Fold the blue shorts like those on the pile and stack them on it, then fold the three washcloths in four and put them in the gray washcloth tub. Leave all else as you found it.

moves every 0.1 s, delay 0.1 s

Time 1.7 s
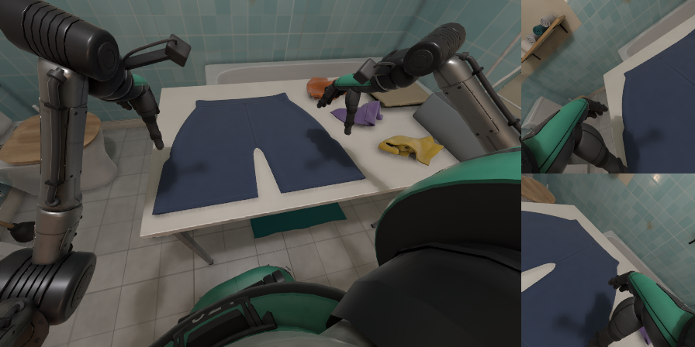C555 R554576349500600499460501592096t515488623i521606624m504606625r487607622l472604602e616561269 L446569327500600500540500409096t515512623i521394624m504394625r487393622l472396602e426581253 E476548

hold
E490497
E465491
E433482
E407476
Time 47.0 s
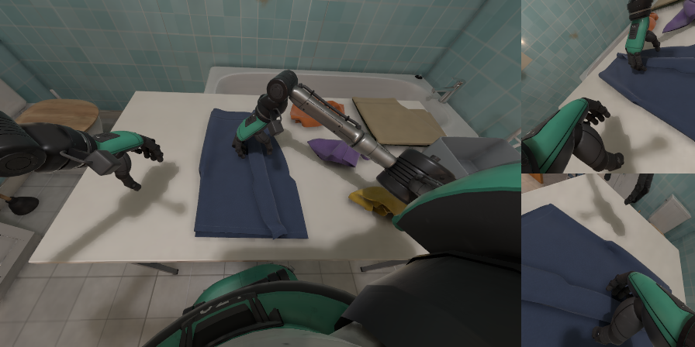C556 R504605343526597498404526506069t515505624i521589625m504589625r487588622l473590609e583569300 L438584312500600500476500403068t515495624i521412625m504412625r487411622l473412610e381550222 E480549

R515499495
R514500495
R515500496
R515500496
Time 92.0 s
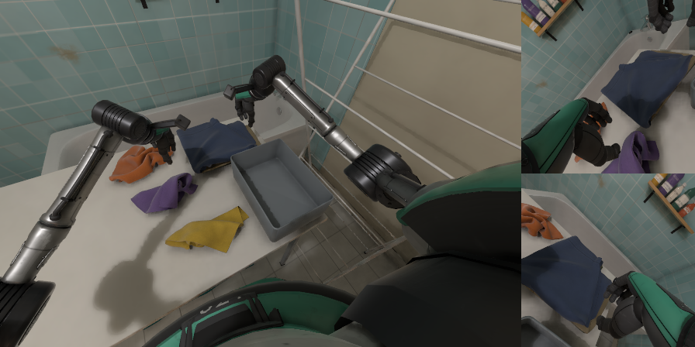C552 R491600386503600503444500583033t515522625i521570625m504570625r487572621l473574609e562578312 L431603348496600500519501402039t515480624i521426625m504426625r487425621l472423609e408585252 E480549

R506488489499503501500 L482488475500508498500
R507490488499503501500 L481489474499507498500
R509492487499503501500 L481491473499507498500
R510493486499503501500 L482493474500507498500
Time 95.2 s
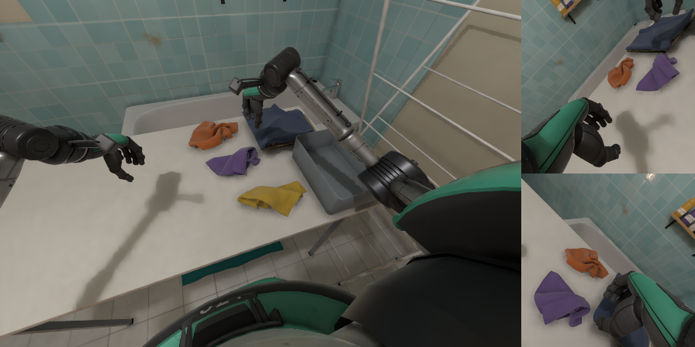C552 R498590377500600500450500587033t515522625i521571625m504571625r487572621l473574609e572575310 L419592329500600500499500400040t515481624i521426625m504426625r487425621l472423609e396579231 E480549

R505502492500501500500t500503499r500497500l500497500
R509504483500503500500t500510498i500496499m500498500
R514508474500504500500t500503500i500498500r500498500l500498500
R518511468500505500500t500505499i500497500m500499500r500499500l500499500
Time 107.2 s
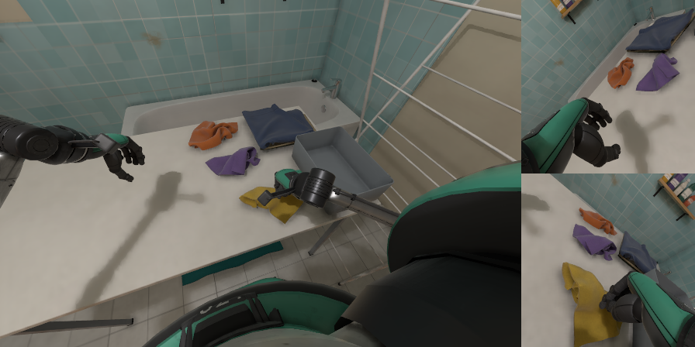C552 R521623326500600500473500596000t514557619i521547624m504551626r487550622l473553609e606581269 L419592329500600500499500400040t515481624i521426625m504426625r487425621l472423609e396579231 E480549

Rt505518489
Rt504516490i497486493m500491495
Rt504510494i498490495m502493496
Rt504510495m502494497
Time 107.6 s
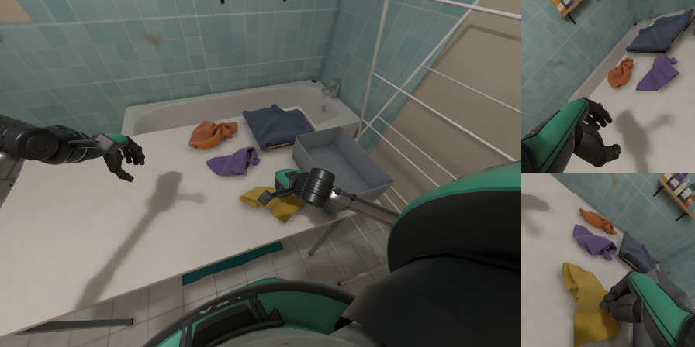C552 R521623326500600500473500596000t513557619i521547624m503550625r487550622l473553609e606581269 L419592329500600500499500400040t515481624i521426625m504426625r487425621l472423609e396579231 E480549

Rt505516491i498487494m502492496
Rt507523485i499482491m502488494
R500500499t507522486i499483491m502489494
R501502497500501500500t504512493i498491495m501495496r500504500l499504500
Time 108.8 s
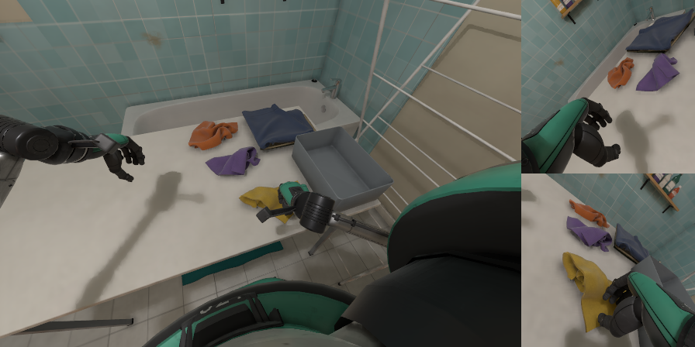C552 R523629319499600505486495599027t515526624i521567625m504569626r487570622l473571610e607582260 L419592329500600500499500400040t515481624i521426625m504426625r487425621l472423609e396579231 E480549

R501515497e501500498
R501513497
R501509499
R500505499
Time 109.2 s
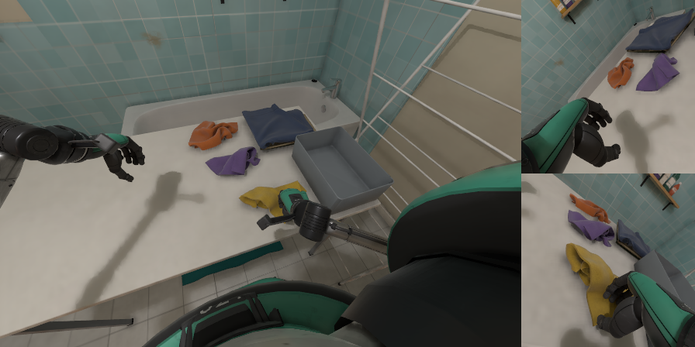C552 R524635318500600505487495599031t515524625i521569625m504570626r487570622l473572610e607582259 L419592329500600500499500400040t515481624i521426625m504426625r487425621l472423609e396579231 E480549

hold
R500500500
hold
R500500500
R500502500
R500503500
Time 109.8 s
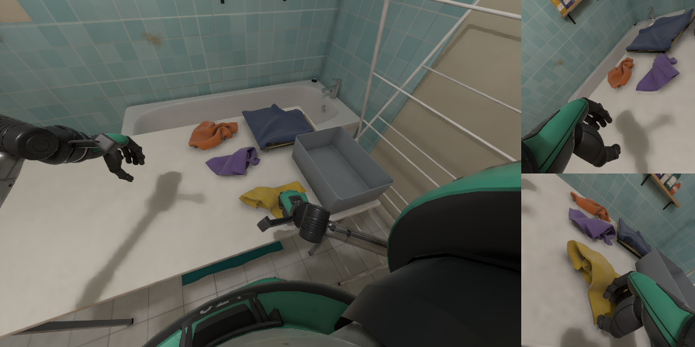C552 R524637318500600505486495599031t515524625i521569625m504570626r487570622l473572610e607582258 L419592329500600500499500400040t515481624i521426625m504426625r487425621l472423609e396579231 E480549

R500504500
R500505500
hold
Rt502501500
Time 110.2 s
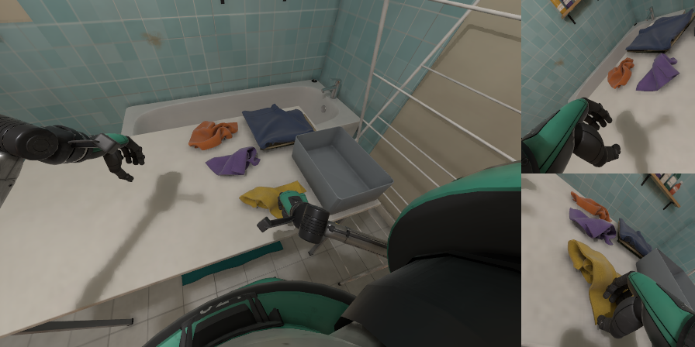C552 R524637318499600505486495599031t514524624i521569625m504570626r487570622l473572610e607582258 L419592329500600500499500400040t515481624i521426625m504426625r487425621l472423609e396579231 E480549

R501504501
Rt502500500
Rt502500500
hold
Rt503501500
hold
Rt502502500i500498500m500497500r500497500l500498500
R501503500500500500500t501504500i500496500m500495500r500495500l500495500
R500504501499500500500i500496500m500495500r500495500
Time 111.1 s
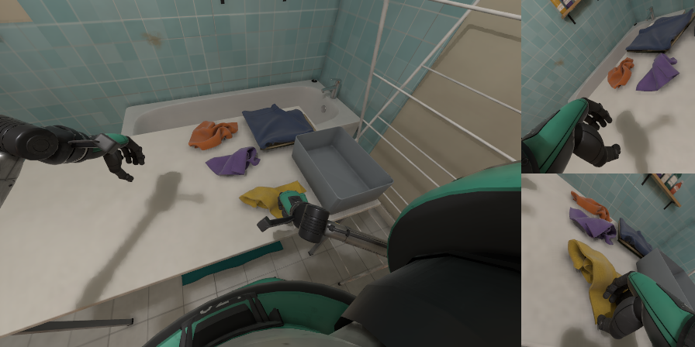C552 R524637318499600504486496599028t515525624i521568625m504567626r487567622l473570610e607582258 L419592329500600500499500400040t515481624i521426625m504426625r487425621l472423609e396579231 E480549

R500504501i500495500m500495500r500495500l500495500
Rt500503501i500495500m500495500r500495500l500495500
Ri500495500m500495500r500495500l500494500
Rt500504500i500495500m500495500r500495500l500494500
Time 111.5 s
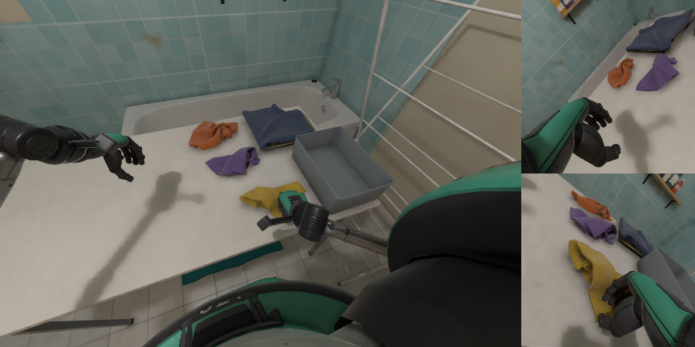C552 R524637318499600504486496599020t514527624i521562625m504562626r487562622l473564610e607582259 L419592329500600500499500400040t515481624i521426625m504426625r487425621l472423609e396579231 E480549

Rt501506500i500495500m500494500r500494500l500494500
Rt501506500i500495500m500494500r500494500l500494500
Rt501506500i500495500m500494500r500494500l500494500
Rt500506500i500495500m500494500r500494500l500494500
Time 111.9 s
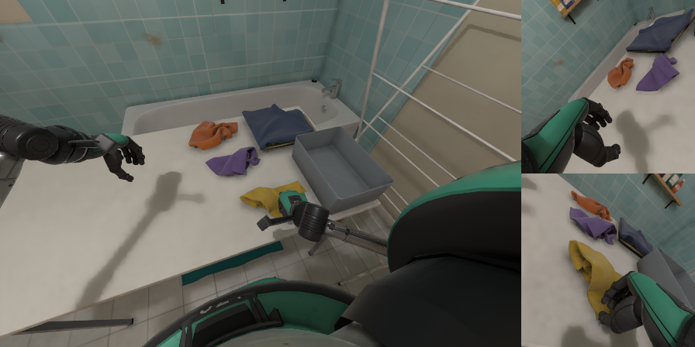C552 R524637318499600504486496599010t515532625i521557626m504556626r487555622l472556610e607582259 L419592329500600500499500400040t515481624i521426625m504426625r487425621l472423609e396579231 E480549

Rt500507500i500494500m500494500r500494500l500494499
Rt500507499i500494499m500494499r500495500
Rt501504499i500493498m500494499
Rt502518494i499491496m500494497
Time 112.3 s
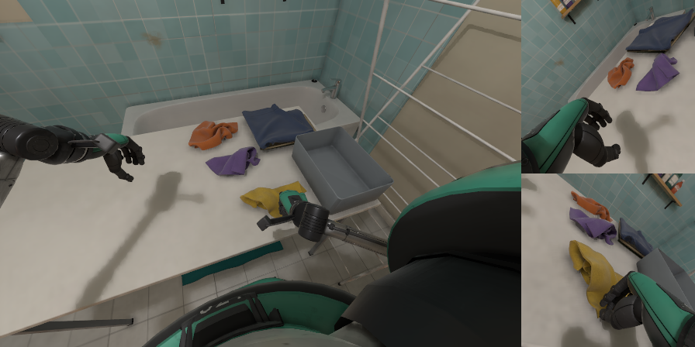C552 R524637318499600504486496599000t514536625i522550626m504551626r487548622l472550609e607582259 L419592329500600500499500400040t515481624i521426625m504426625r487425621l472423609e396579231 E480549

Rt504533485i498485493m501491494
Rt507543474i497480489m501488492
Rt507538476
Rt509534478
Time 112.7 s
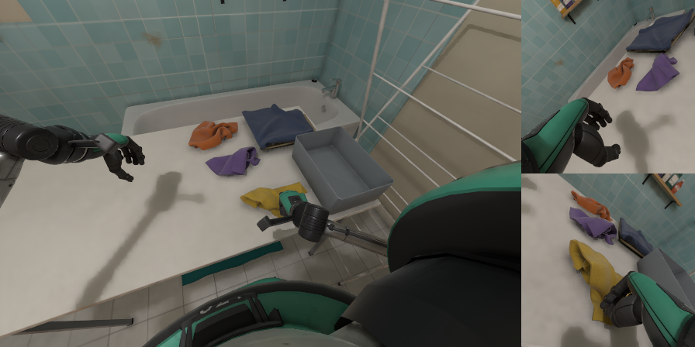C552 R524638318499600504486496599000t512546622i521547624m505548624r487547622l472549609e607582258 L419592329500600500499500400040t515481624i521426625m504426625r487425621l472423609e396579231 E480549

hold
R500500500
R500499500
R501498500t508532479
R501495499
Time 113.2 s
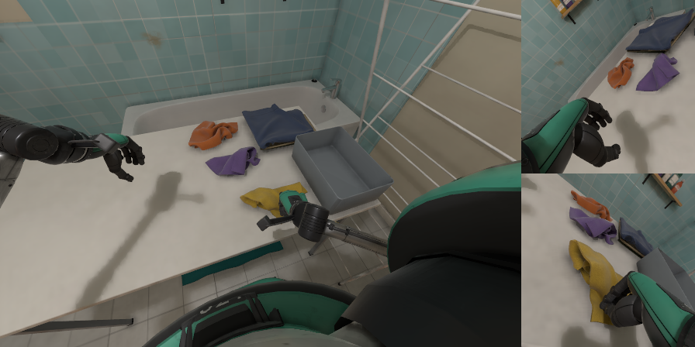C552 R524637318499600504486496599000t513547621i521547624m504548624r487547622l472549609e607582259 L419592329500600500499500400040t515481624i521426625m504426625r487425621l472423609e396579231 E480549

R500492499
R500490500
R500490500
R500492500
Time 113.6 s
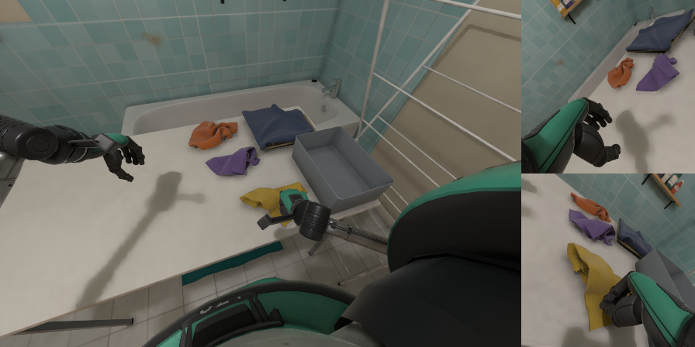C552 R524635318499600504486496599000t513547621i521547624m504549625r487547622l472549609e607582259 L419592329500600500499500400040t515481624i521426625m504426625r487425621l472423609e396579231 E480549

R500495500m501490494r500504500l500503500
R500497500
hold
hold
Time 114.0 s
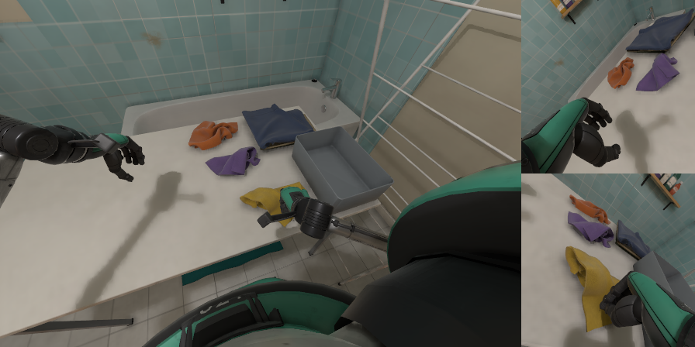C552 R524632318499600504486496599000t512549621i521546624m502548624r487550622l472552609e607581259 L419592329500600500499500400040t515481624i521426625m504426625r487425621l472423609e396579231 E480549

hold
R500500501499501500500t507526484i498486492m503494496r500503500l500503501
R499500502t504503498i500506500m501509501r499511501l498513503
R499500503499502500500t503472504i501531503m499527502r500528501l500525502
R498500503499503499500t503464504i500535501m499534502r500530500l502524500
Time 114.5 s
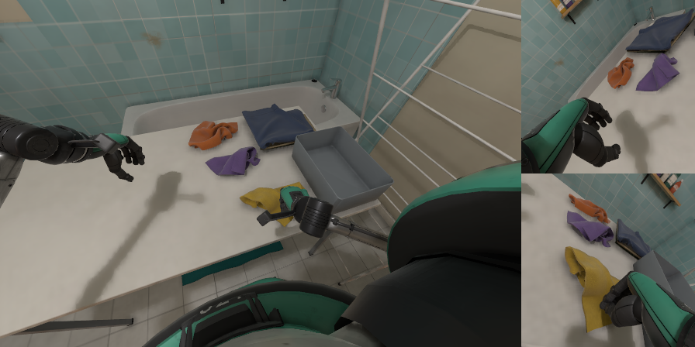C552 R524632318499600503487497599000t513549620i521548624m504551624r487555622l471557610e607582259 L419592329500600500499500400040t515481624i521426625m504426625r487425621l472423609e396579231 E480549

R498500503499503499500t502463503i499524500m501525500r501522499l501520498
R499501503500502500500t500480500i499513499m502512499l501512498
R500505502500501500500
R500508502
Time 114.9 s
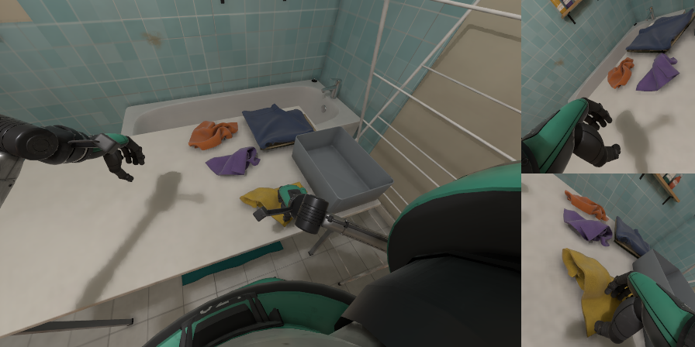C552 R523633320500600502491498600057t515511624i521582625m504584626r487585622l472586610e604585260 L419592329500600500499500400040t515481624i521426625m504426625r487425621l472423609e396579231 E480549

R500508502
R500507502
hold
R500502500r500500499
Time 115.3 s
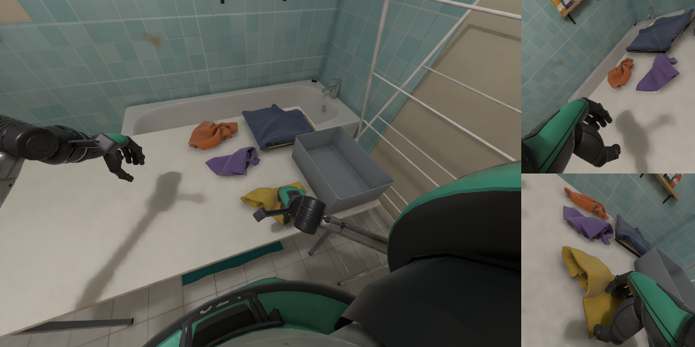C552 R523636320500600502491498600060t515509624i521584626m504584625r487585622l473587609e603585259 L419592329500600500499500400040t515481624i521426625m504426625r487425621l472423609e396579231 E480549

Ri500501500
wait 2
Ri500502500
R500502500
R500503500
Rr500501501
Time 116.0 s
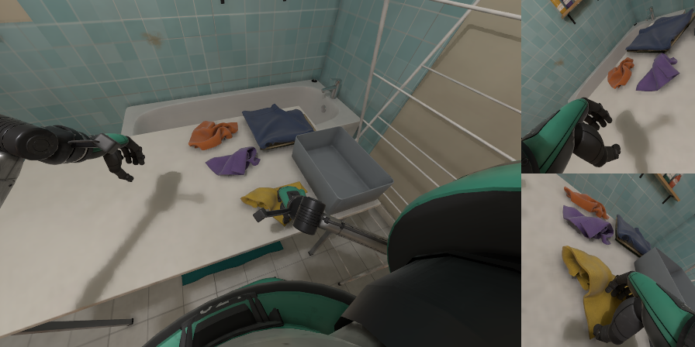C552 R523636320500600502491498600061t515509624i521584626m504584625r487585621l473587609e603585259 L419592329500600500499500400040t515481624i521426625m504426625r487425621l472423609e396579231 E480549

hold
R500503499
Ri500502499
R500503500r501500500
hold
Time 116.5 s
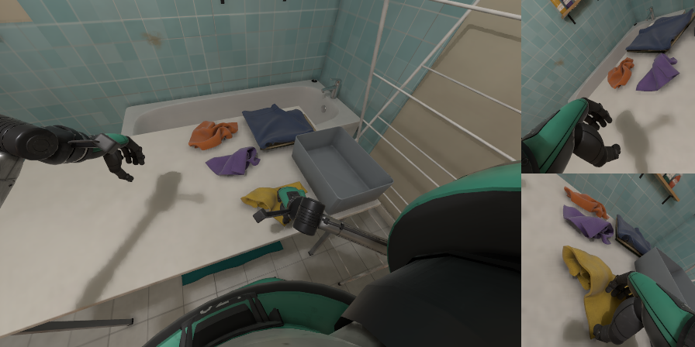C552 R523636320500600503491497600061t515509624i521585625m504585625r487585622l473587609e603585259 L419592329500600500499500400040t515481624i521426625m504426625r487425621l472423609e396579231 E480549

Ri500501500
Ri500501501
hold
Rt500504500i500497501m500497500r499498500l500498500
Rt500506500i500495500m500495500r499495500l500496500
R501503500l500496500
Rt500505500i500495500m500495500r500495500l500496500
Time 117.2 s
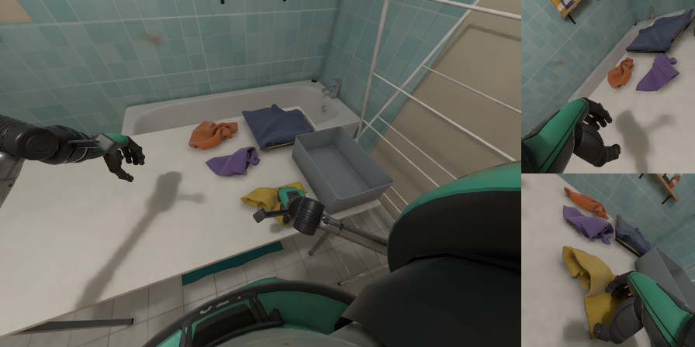C552 R523636321500600503491497600054t515513624i521582625m504582625r487582622l473584609e603585259 L419592329500600500499500400040t515481624i521426625m504426625r487425621l472423609e396579231 E480549

Rt500504500i500495500m500495500r500496500l500496500
Rt500501500i500499500m500499500r500495500l500495500
Rt501516498i500491499m500496499r500495500l500495500
R500503499t502531492i500483497m500492498
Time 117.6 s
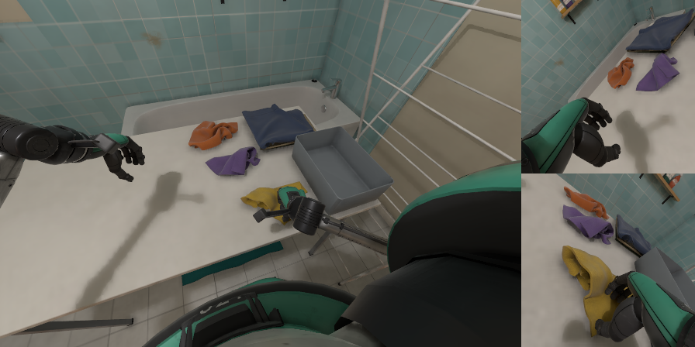C552 R523637321500600503491497600047t515516624i521579625m504577625r487577622l473579609e603585259 L419592329500600500499500400040t515481624i521426625m504426625r487425621l472423609e396579231 E480549

Rt503533490i500481497m500490498r500497500l500497500
Rt501517495m500492499r500494500l500494500
Rt498476506i500510502m500504502r500502500l500502500
Rt497469508i500515503m500510502r500505500l500505500
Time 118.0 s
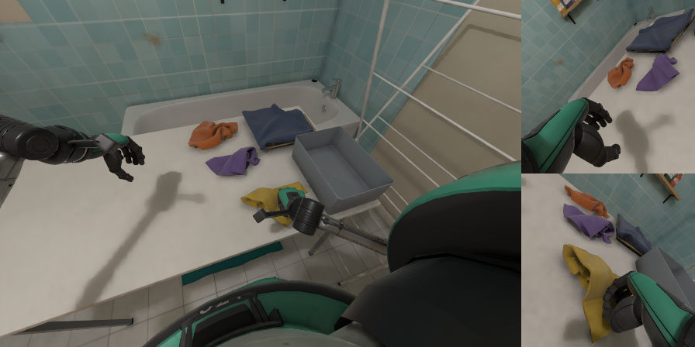C552 R523637320500600502491498600002t517548616i521561622m504568623r488572622l472574609e603585259 L419592329500600500499500400040t515481624i521426625m504426625r487425621l472423609e396579231 E480549

Rt498483505i500505502m500501502r500497500l500498500
R500501500t500505500i500497500m500498500r500492500l500492500
R500502500t502522495i500489498m500493499
R500503500t504533488i500484495m500491497
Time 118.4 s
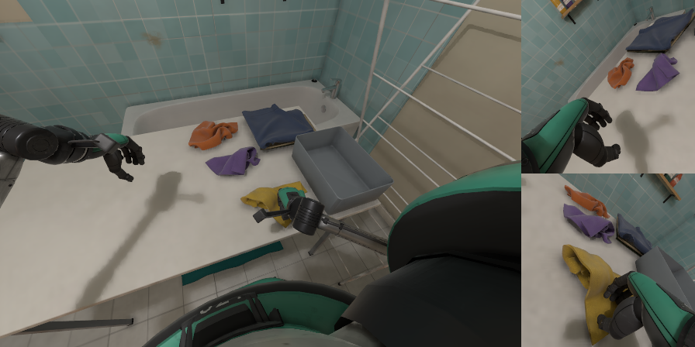C552 R523637320500600502491498600026t515529623i521569625m504571625r487568622l472570610e603585259 L419592329500600500499500400040t515481624i521426625m504426625r487425621l472423609e396579231 E480549

Rl500498500
R501502499t501509497i500494499m500496499r500498500l500497500
Rt498475508i500509503m500503502r500502500l500502500
R500502500i500509503m500505503r500503500
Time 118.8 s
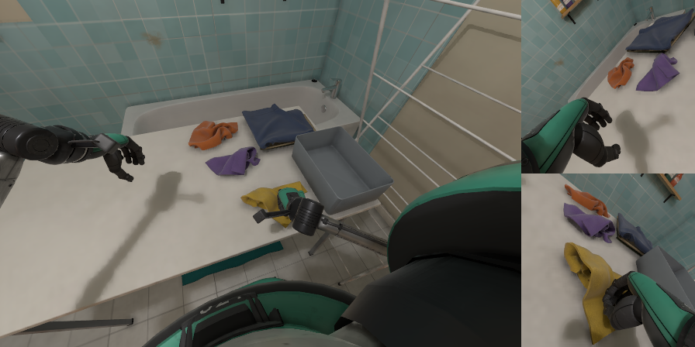C552 R523638320500600502491498600000t517550617i521560623m504564623r488565622l472567610e603585259 L419592329500600500499500400040t515481624i521426625m504426625r487425621l472423609e396579231 E480549

R500500500i500510503
Rt499486503i500509502m500505503
Rt499488502i500509502
Rt499490502
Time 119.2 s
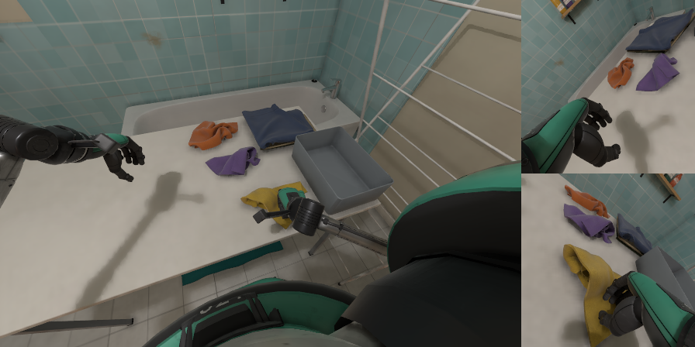C552 R523638320500600502491498600021t516530623i521566625m504567625r488568622l472570610e603585259 L419592329500600500499500400040t515481624i521426625m504426625r487425621l472423609e396579231 E480549

Rt499490501i501506501
hold
Rt499490501
hold
R501500500
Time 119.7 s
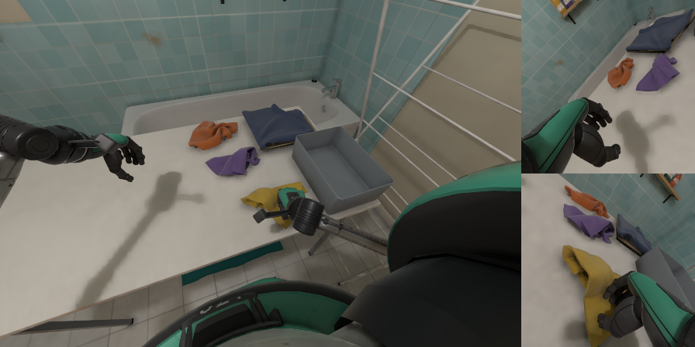C552 R523637320500600502491498600028t515525624i521568626m504568626r488568622l472570610e603585259 L419592329500600500499500400040t515481624i521426625m504426625r487425621l472423609e396579231 E480549

R501498500
R500497500t500495501m499502500
R500496500t500498501i500502500
Rt501502500m500499499
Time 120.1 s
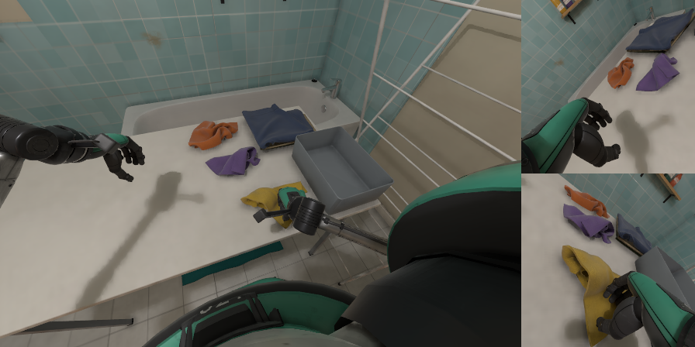C552 R523637320500600502491498600036t514520625i521572626m504570627r488568622l472570610e603585259 L419592329500600500499500400040t515481624i521426625m504426625r487425621l472423609e396579231 E480549

R500498500t501506499i500497499
Rt501506499i500496499m501498499
hold
Rt500502500m500499500
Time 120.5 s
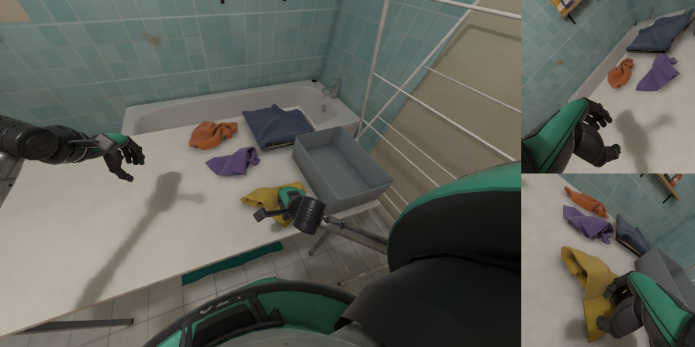C552 R523636320500600502491498600030t515524624i521569625m504569625r488568622l472570610e604585259 L419592329500600500499500400040t515481624i521426625m504426625r487425621l472423609e396579231 E480549

Rt500497500i500503500m500504500r500504500l500505500
R500499499500499500500t500491500i500509500m500510500r500510500l500510500
R500498497t500489500i500511500m500512500r500512500l500511500
R501497495501498500500m500508500l500508499
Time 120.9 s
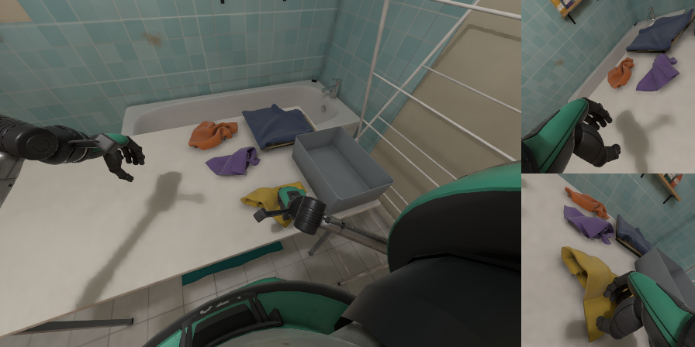C552 R523636320500600502491498600040t515520625i521574625m504575625r487575622l472577610e604585259 L419592329500600500499500400040t515481624i521426625m504426625r487425621l472423609e396579231 E480549

R502498494501497500500
R502499495500497501500r500501500
R502501495500498501500t500499500
R501503496
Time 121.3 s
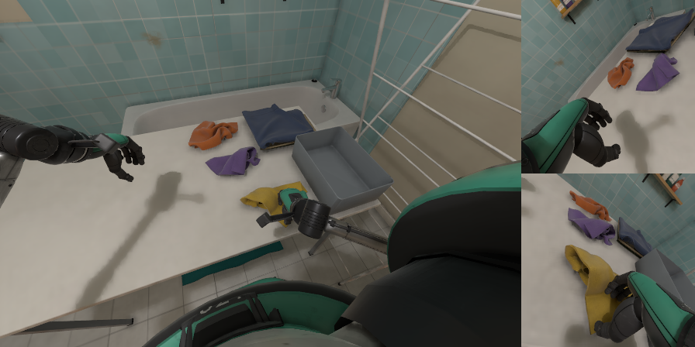C552 R524635318499600502487498599051t515514624i521580625m504580625r487581622l472583609e606583259 L419592329500600500499500400040t515481624i521426625m504426625r487425621l472423609e396579231 E480549

R501504497
hold
hold
R500500500
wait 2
R500502500
